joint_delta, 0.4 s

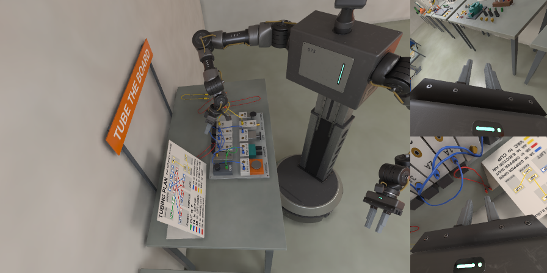R joints 92 53 -124 116 -46 -43 22, 528 -377 1049, 52 -11 -85, 75 53 40, 28. L joints -25 34 10 130 0 -49 -1, 449 467 1087, 86 24 -45, -8 -81 -59, 28. Torso joints 943. Base. Camera 978 402 2083, -31 -56 -77, -74 65 -18

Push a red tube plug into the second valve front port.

R434386503228517678093500 L499496501500501502495500 T502 B500500500
